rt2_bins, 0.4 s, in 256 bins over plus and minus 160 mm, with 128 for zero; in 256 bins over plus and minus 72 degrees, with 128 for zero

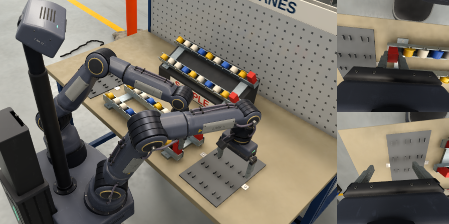R 390 -451 152, 0 0 -100, -1 100 0, 110. L 358 -213 83, 0 0 -100, -1 100 0, 27. Base. Camera -319 -851 1025, 53 55 -65, 74 -67 4

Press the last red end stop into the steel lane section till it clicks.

0 128 128 128 128 128 128 0 128 128 126 128 128 128 255 128 128 128
